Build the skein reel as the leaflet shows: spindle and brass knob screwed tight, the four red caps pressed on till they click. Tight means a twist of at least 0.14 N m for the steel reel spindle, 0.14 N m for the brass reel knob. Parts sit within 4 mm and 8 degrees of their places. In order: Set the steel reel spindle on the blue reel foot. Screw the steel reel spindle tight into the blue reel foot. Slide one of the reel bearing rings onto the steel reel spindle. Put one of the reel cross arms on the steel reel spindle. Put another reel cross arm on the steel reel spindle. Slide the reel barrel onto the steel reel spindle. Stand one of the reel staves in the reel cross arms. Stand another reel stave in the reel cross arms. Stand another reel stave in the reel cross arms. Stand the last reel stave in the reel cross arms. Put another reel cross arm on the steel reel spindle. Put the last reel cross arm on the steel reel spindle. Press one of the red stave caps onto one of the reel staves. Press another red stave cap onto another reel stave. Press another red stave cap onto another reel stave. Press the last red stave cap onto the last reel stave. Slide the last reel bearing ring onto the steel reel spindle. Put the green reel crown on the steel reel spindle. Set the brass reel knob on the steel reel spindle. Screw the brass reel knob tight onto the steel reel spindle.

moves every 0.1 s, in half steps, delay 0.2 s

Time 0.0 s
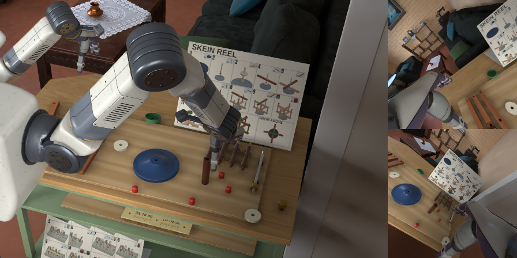C539 R531741518500600500527500596096t515488623i521606624m504606625r487607622l472604602e491630457 L430731610500600500473500404096t515512623i521394624m504394625r487393622l472396602e361736575

hold
B500495498
B500484492
B500468485
B500454478
B501444473
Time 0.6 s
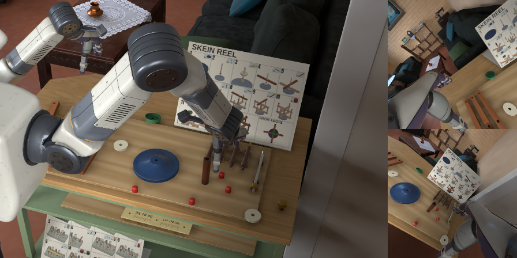C539 R536740514501600500529500596096t515488623i521606624m504606625r487607622l472604602e497630453 L438731607501600500471500404096t515512623i521394624m504394625r487393622l472396602e369736574

B503441471
B504443473
B504451477
B503463482
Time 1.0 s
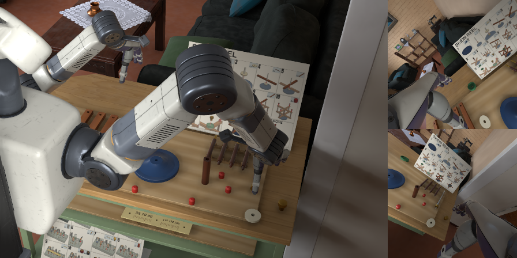C539 R564741495500600500537500593096t515488623i521606624m504606625r487607622l472604602e518630438 L473731596499600500463500407096t515512623i521394624m504394625r487393622l472396602e400736569

B502479489
hold
hold
hold
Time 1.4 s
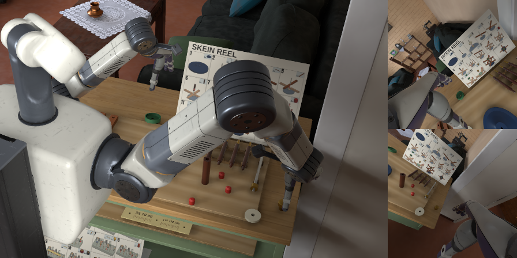C539 R576742486499600500540500592096t515488623i521606624m504606625r487607622l472604602e527630431 L489731590499600500460500408096t515512623i521394624m504394625r487393622l472396602e415736566

hold
hold
hold
hold
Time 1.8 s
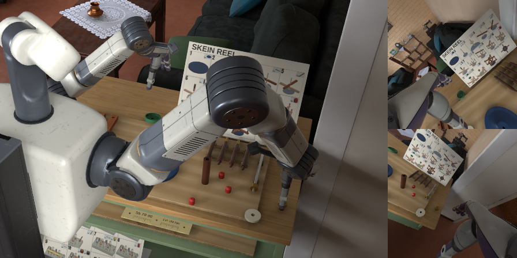C539 R574741487500600500540500592096t515488623i521606624m504606625r487607622l472604602e526630432 L487731591500600500460500408096t515512623i521394624m504394625r487393622l472396602e414736567

hold
hold
hold
hold
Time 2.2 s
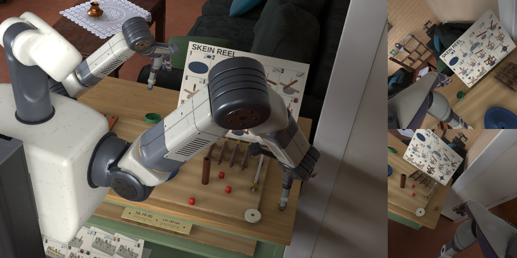C539 R574741487500600500540500592096t515488623i521606624m504606625r487607622l472604602e527630432 L487731591500600500460500408096t515512623i521394624m504394625r487393622l472396602e414736567

R500504500 L500504500
R499516501e500516500 L500516500e500516500
R500534500e500534500 L500534500e500534500
R500548500e501548499 L500550500e500548500
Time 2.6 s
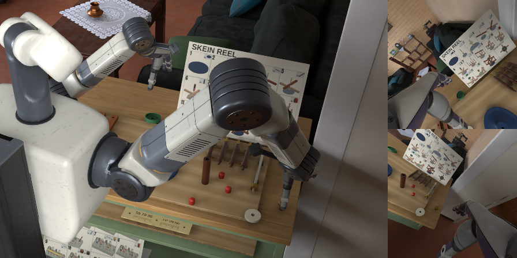C539 R574742487500600500540500592096t515488623i521606624m504606625r487607622l472604602e527631431 L487732591500600500460500408096t515512623i521394624m504394625r487393622l472396602e414737566

R501552501e504550496 L501552501e499550499
R500548500e501548499 L500548500e499548499
R500536500e493538505 L500534500e503538503
Re492520506 L500516500
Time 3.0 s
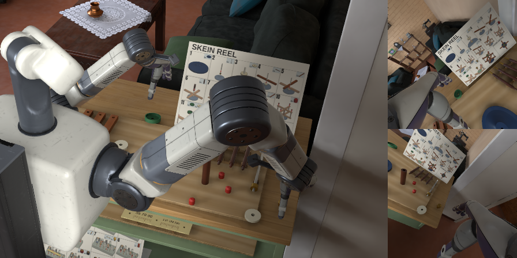C539 R575752487500600500540500592096t515488623i521606624m504606625r487607622l472604602e528641431 L487742591500600500460500408096t515512623i521394624m504394625r487393622l472396602e414747566

R500504500
hold
L499502499
hold
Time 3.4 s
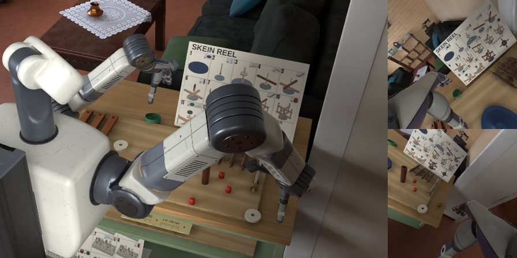C539 R575754487500600500540500592096t515488623i521606624m504606625r487607622l472604602e527643431 L487744591500600500460500408096t515512623i521394624m504394625r487393622l472396602e414749567

hold
E508497
E531488
E557479
E573473
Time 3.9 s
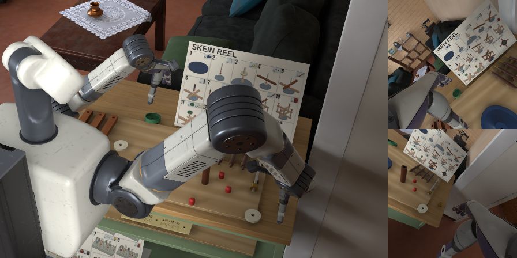C539 R575754487500600500540500592096t515488623i521606624m504606625r487607622l472604602e527643431 L487744591500600500460500408096t515512623i521394624m504394625r487393622l472396602e414750567

E565476
hold
hold
hold
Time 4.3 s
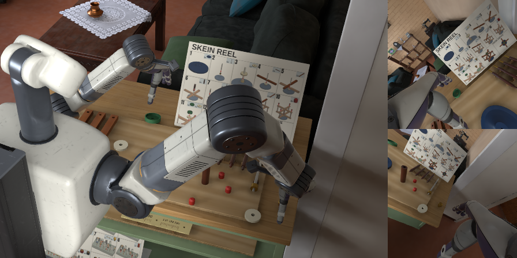C539 R575754487500600500540500592096t515488623i521606624m504606625r487607622l472604602e527643431 L487744591500600500460500408096t515512623i521394624m504394625r487393622l472396602e414750567

hold
hold
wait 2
R492518509503506498500 L479502500501504497500e474504510
R485538522505512497500 L457504501499508494500e442506524
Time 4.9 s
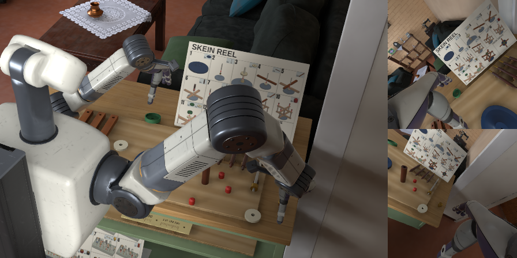C539 R575754487500600500540500592096t515488623i521606624m504606625r487607622l472604602e527643431 L487744591500600500460500408096t515512623i521394624m504394625r487393622l472396602e414750567

R475562537510522497500 L424506504499514489500e394508537
R470572549511532499500 L402506505497520486500e362506537
R467572560511538503500 L388510506496526484500e348520520
R472562564507540505500 L386512505495530482500e353534496
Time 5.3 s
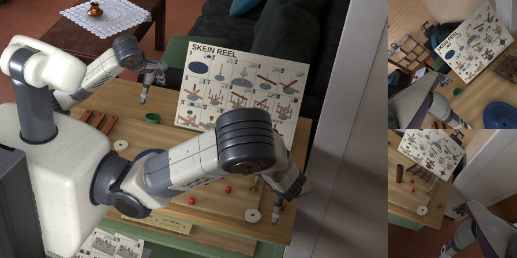C539 R572763492502600504550495587096t515488623i521606624m504606625r487607622l472604602e537661414 L477745592505600499454502411096t515512623i521394624m504394625r487393622l472396602e396751573

R481550568506540506500 L384514506493532483500
R487544570504540507500 L379514506491534484500
R493534568500540509500 L380512504490534487500
R496528569500540512500 L381514501490536490500
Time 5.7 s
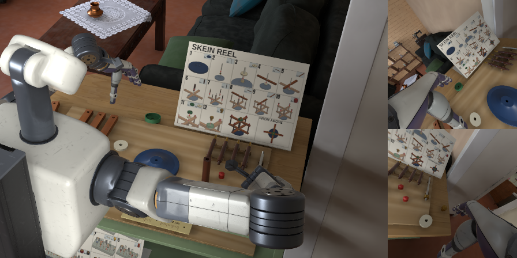C539 R567775505500600510571494570096t515488623i521606624m504606625r487607622l472604602e552688412 L455748592515599494437505422096t515512623i521394624m504394625r487393622l472396602e368758570

R498524570498540513500 L385514501488534491500
R502520572498540513500 L385516501485534495500
R503516574495540512500 L389512499483530498500
R506512575494540513500 L395510493484524500500e433494462
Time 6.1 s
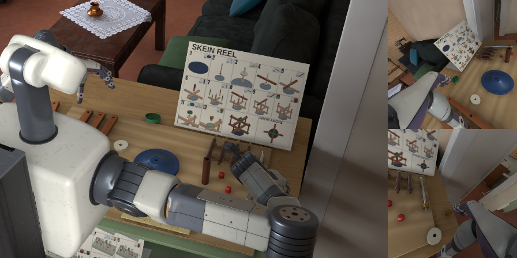C539 R565780519494599510588500548096t515488623i521606624m504606625r487607622l472604602e561713424 L432750592520596483421505439096t515512623i521394624m504394625r487393622l472396602e345760560

R505512573494540513500 L417508492489516501500
R508510574494538513500 L442508491492510502500
R509508576492538514500 L472504495
R510506577492538514500
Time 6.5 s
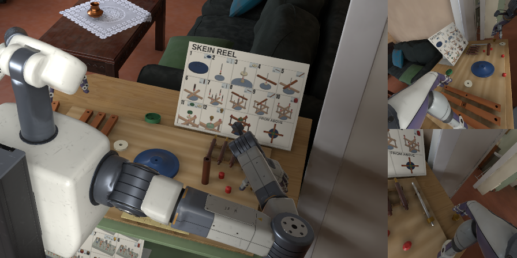C539 R566782533487599510597510522096t515488623i521606624m504606625r487607622l472604602e563736443 L413752590517594472413501451096t515512623i521394624m504394625r487393622l472396602e333759554

R509508576491538512500e482538614
R510508570491538512500
R510508561491534512500
R505510550492530509500
